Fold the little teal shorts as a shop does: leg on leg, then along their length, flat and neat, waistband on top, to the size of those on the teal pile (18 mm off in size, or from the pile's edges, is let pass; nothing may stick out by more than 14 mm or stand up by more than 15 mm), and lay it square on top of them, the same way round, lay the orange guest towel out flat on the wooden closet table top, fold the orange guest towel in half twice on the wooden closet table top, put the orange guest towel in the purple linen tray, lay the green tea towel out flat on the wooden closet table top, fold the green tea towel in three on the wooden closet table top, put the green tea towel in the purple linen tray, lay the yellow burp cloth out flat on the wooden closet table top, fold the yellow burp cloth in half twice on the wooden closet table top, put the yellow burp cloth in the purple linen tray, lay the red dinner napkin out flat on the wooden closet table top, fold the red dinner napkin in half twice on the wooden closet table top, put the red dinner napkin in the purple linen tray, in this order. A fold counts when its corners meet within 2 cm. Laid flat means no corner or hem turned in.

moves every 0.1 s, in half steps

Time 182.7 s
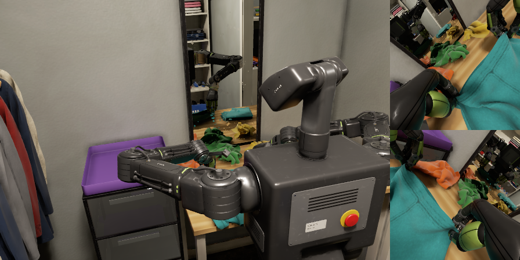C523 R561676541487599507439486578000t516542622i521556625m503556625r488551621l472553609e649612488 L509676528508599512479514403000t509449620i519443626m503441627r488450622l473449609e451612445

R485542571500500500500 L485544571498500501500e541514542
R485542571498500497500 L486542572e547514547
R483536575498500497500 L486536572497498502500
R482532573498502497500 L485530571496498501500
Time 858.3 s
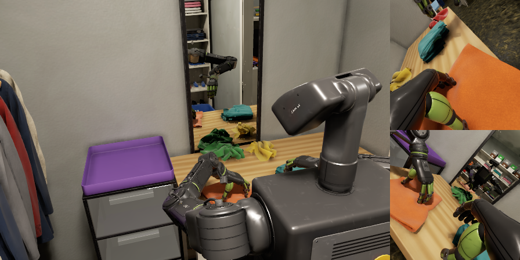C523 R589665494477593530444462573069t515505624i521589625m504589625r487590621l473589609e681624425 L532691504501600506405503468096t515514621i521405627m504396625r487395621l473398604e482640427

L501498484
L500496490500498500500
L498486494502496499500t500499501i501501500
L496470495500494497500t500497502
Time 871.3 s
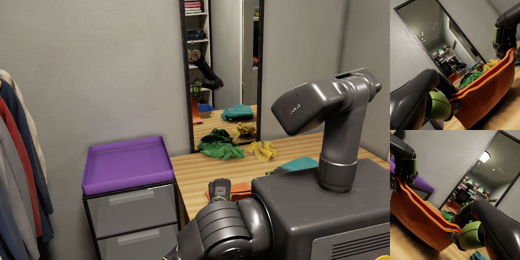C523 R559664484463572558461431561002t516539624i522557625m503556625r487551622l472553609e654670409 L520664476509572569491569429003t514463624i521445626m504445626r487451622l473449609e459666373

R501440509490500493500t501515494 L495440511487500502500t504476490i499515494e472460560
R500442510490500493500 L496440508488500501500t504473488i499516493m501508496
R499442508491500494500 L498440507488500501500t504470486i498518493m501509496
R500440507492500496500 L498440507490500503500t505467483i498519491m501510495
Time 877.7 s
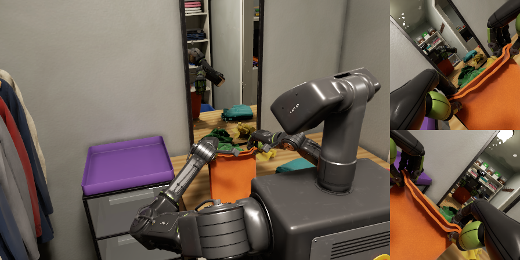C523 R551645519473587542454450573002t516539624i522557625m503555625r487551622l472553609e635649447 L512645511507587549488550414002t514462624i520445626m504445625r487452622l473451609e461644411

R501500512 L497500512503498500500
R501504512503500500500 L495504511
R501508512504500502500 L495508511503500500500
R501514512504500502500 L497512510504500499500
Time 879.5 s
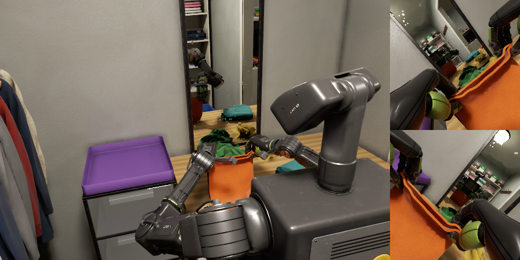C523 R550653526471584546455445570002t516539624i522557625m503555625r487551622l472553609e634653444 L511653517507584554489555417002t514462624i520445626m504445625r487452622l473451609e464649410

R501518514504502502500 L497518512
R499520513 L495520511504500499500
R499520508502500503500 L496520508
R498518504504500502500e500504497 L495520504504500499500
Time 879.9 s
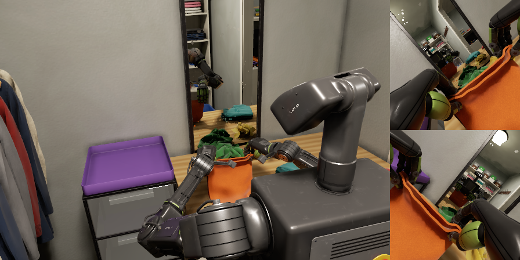C523 R550658529469582548456443570002t516539624i522557625m503555625r487551622l472553609e632655443 L510658520508583556489556418002t514462624i520445626m504445626r487452622l473451609e466651409

R501520502504500502500e501506494 L497518500506500501500
R503518500504500502500e500512490 L499518498
R503520498504500502500e499514488 L499520498504500499500
R502522496504500502500 L499522498504500499500
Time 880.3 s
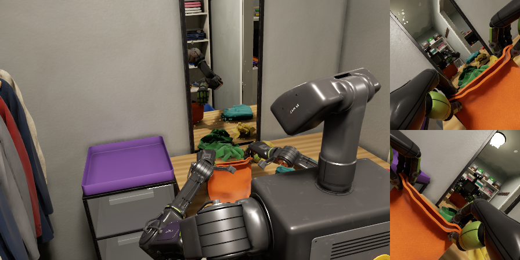C523 R549662529468581550457441568002t516539624i522557625m503555625r487551622l472553609e633657441 L510662520508581558489559420002t514462624i520445626m504445626r487452622l473451609e467654407

R502520496504500502500 L499520496504500499500
R504520495505500504500 L500520493507500500500
R506520491505502504500 L500518490
R505520484505502504500 L503518483506500498500
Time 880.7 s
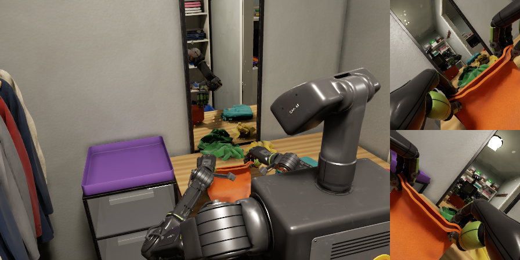C523 R550667528467578552458438566002t516539624i522557625m503555625r487551622l472553609e633660438 L510667520509578561489562422002t514462624i520445626m504445626r487452622l473451609e468658404

R506518478505500504500 L505516476507500500500i499521490
R507518472507500502500 L506516471507498500500
R509516471507500502500 L506514471507498500500t505468484i499519491m500510495
R507514472505500504500 L506516471504500499500t504473488i498516493m500509496
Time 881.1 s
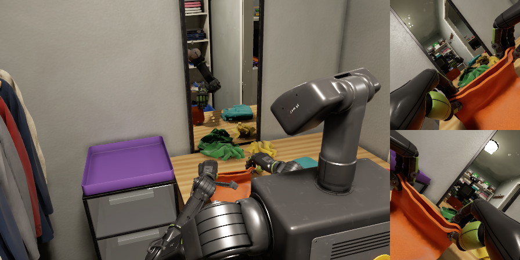C523 R551671523465575556460434563002t516540624i522557625m503555625r487551622l472553609e634666431 L511670514508575565490566425001t514462624i521445626m504445626r487452622l473451609e470664398

R508512474 L506512474504500499500t503480492i499513495m500507497
R507512475504500502500 L502512476504500499500
R507512475 L503510478504500499500t503481493i499512495
R505510476 L503510478
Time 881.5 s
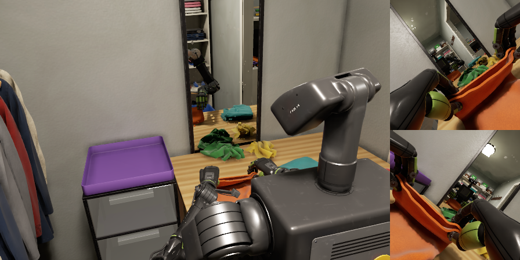C523 R552674518464573558461432562002t516540624i522557625m503555625r487551622l472553609e635670425 L512673510509573568490568428002t515462624i522445626m504445626r487452622l473451609e471668392

R503508478502500503500 L506510478503500500500t503477491i498514494e501510482
R504506482 L504508482t503479492i498514495
R502504486503500500500 L502506486t502481493i498513495
L501500494502500499500t502482494i499512496
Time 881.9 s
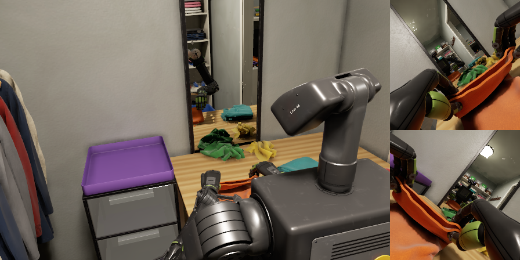C523 R553675514463572559462430561002t516540624i522557625m503555625r487551622l472553609e636672421 L513675506509572569490569428002t514462624i521445626m504445626r487452622l473451609e472670389

L500498497
R502498499 Lm501506497r500501499
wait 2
Lm500507497
R500498497
R501496494 L500496497
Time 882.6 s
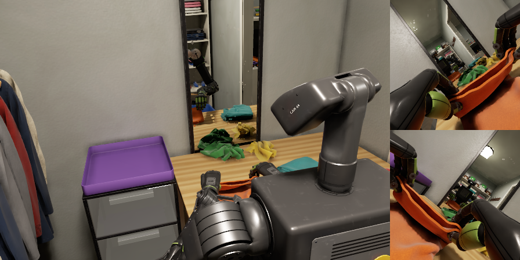C523 R553676514463572559461430561002t516540624i522557625m503556625r487551622l472553609e636672421 L513675506509572569491569429003t515462625i522445627m504445626r487453621l473451609e472670388

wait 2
L500498497
hold
R500492503 L500492500
R498482507497500500500 L499482506498500501500
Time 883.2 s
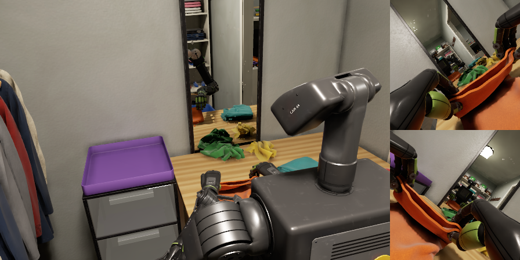C523 R553675514463572559461430561002t516540624i522557625m503556625r487551622l472553609e636672421 L513675506509572569491569429003t515462625i522445627m504445626r487453621l473451609e472670388

R498470511493500498500 L497470510494500502500
R498456514492500496500 L497458512491500501500
R498450511492500493500 L498450511488500501500t502480492i498513495
R498448507492500493500 L498446507488500501500
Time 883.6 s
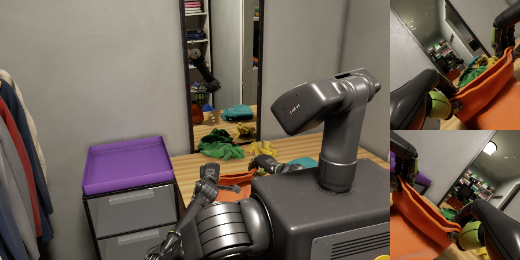C523 R552667517465576555459435564002t516540624i522557625m503555625r487551622l472553609e637667429 L512667509509576564490565425003t515462625i522445626m504445626r487453621l473451609e468664395

R500448500491500494500e508466541 L500448500491500501500t502481493i498512495
R500446493492500496500e509466536 L501448494491500501500t502480492i498513495
R503446488492500496500e506472528 L503448488491500501500t502481493i498512495
R505448479494500495500e507476522 L504446482493500500500t502480492i498513495
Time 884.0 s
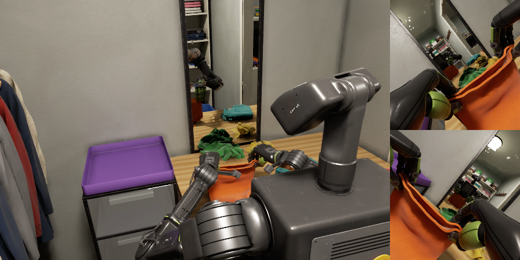C523 R552657516468580550457440568002t516539624i522557625m503555625r487551622l472553609e638660436 L513656508508580559490560420003t514463625i522445626m504445626r487453621l473451609e464657401

R507448472494500495500 L506448474493500500500t502481493i499512495
R508448470495500496500 L508446470492500503500t503480492i499513495
R506450468493500498500 L508450467492502503500t503481493i499512496e483470515
R506452468492500496500 L506452468493502500500
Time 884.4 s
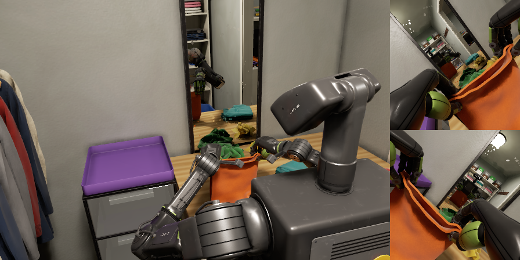C523 R554647510471583547456445571002t516539624i522557625m503555625r487551622l472553609e639656440 L514646502507583555489555417003t514463625i521445626m504445626r487453621l473451609e461652404

R505452469495500496500 L505454469493500500500t503479492i499513495
R506454471495500496500 L504456472493500500500t502481493i499512495
R509454471 L506456474
R509456471496500498500 L507456472496500501500
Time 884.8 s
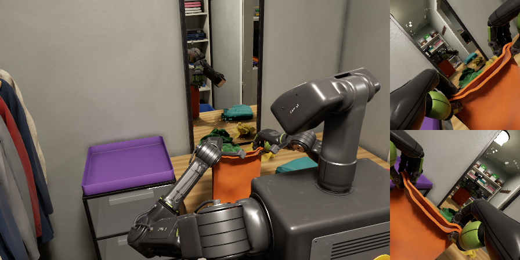C523 R555637504472586544455448573002t516539624i522557625m503555625r487551622l472553609e639652444 L515637496507586551488551415003t514463625i521445626m504445626r487453621l473451609e459647407

R508460470495500496500 L506458471
R505462469 L505462469496500501500t503477491i499514495m500507497
R505470469496500498500 L505470469494500502500t503474489i498515494m500508496
R505478469496500498500 L505476469494500502500t504471487i498517493m501509496
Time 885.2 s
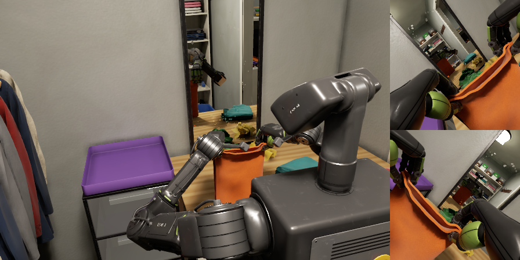C523 R556630497474587541454451574002t516539624i522557625m503555625r487551622l472553609e638648447 L516630490507588548488548413002t514463625i522446626m503446626r487453621l473451609e459643409

R506484471498500497500 L506482468496500501500t503478492i498513495m501507497
R509488471498500497500 L506488468t503478491
R508490470496500498500 L508492467497500500500t503474489i499515493m500508496
R509492469 L507494465t504471487i499517493m501509496
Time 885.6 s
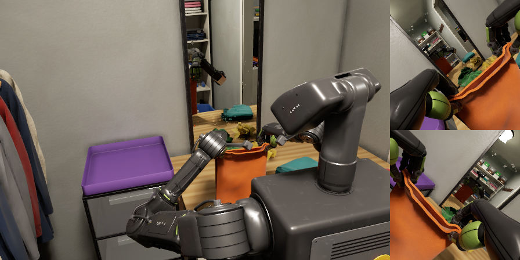C523 R558627491475589539453454575001t516539624i522557625m503555625r487551622l472553609e638647448 L518627483507589546488546412002t514463625i521446626m504446626r487453621l473451609e459642410

R508494467499500498500 L505494466497500502500t505468485i499519492m501510496
R508498467498500497500 L505496466497500502500t504469486i498518492
R506498471 L506496471t505468485i500519492
R506498478 L503496478497500500500t506465483i503521491m501510495
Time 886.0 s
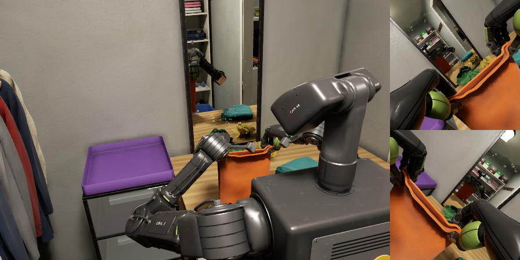C523 R559627485477589538452455576001t516539624i522557625m503555625r487551622l472553609e638647447 L519626476506589545488545412002t514462625i519446626m504446626r487453621l473451609e458642410

R504498485 L502496486t505463481i501522490m501511494
Lt502470486i496517493m500510495
Lt502478492i498513495m500507497
Lt502481493i499512495m500506497
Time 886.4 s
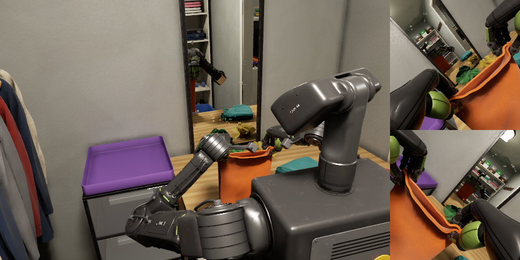C523 R559627483477590538452455576001t516539624i522557625m503555625r487551622l472553609e638647447 L520626475506590544488544411002t515463625i522446626m504446626r487453621l473451609e458642410

L500498497
hold
hold
hold
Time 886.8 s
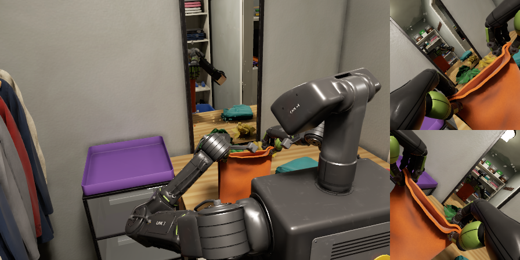C523 R559627483477590538452456576001t516539624i522557625m503555625r487551622l472553609e638647447 L520626475506590544488544411002t515463625i521445626m504446626r487453621l473451609e458642410

hold
hold
hold
hold
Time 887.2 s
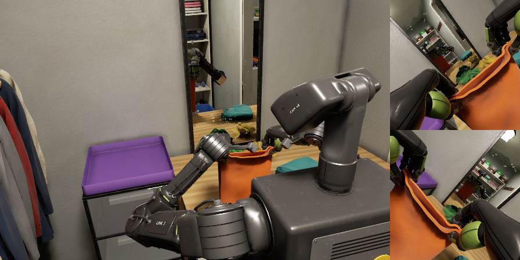C523 R559627483477590538452456576001t516539624i522557625m503555625r487551622l472553609e638647447 L520626475506590544488544411002t515463625i521445626m504446626r487453621l473451609e458642410

hold
hold
hold
hold
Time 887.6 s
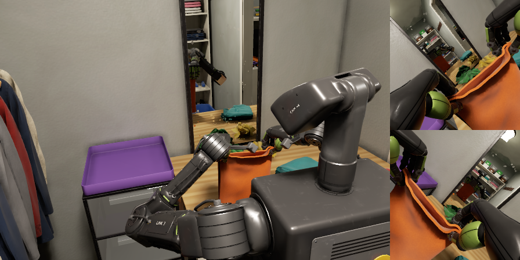C523 R559627483477590538452456576001t516539624i522557625m503555625r487551622l472553609e638647447 L520626475506590544488544411002t515463625i521445626m504446626r487453621l473451609e458642410

hold
hold
hold
hold
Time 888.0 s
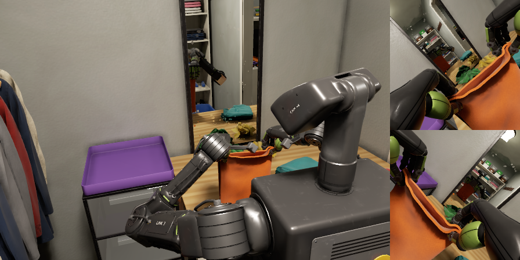C523 R559627483477590538452456576001t516539624i522557625m503555625r487551622l472553609e638647447 L520626475506590544488544411002t515463625i521445626m504446626r487453621l473451609e458642410

hold
hold
hold
hold
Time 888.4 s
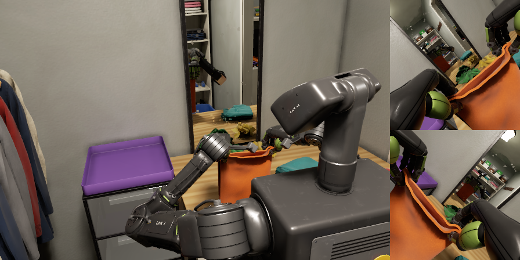C523 R559627483477590538452456576001t516539624i522557625m503555625r487551622l472553609e638647447 L520626475506590544488544411002t515463625i521445626m504446626r487453621l473451609e458642410

R503498488497500500500 L502498489498500501500
R505498476496500498500 L503498478496500501500
R506498468495500496500 L506498468494500502500
R508498464494500495500 L508498464491500501500
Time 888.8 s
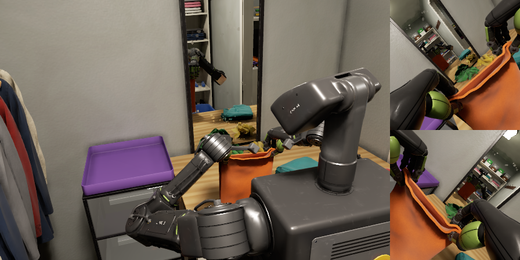C523 R560627479478591535452458577001t516539624i522557625m503555625r487551622l472553609e638646448 L520627471506591541488542410002t515463625i521445626m504446626r487453621l473451609e458641410

R508500464491500494500 L508500464491500501500
R508500467491500494500 L507502465491500501500t502479492i499513495m500507497
R506500474491500494500e501484512 L504502472491500501500t502480493e501488509
R504502482494500495500e510480510 L503502480491500501500
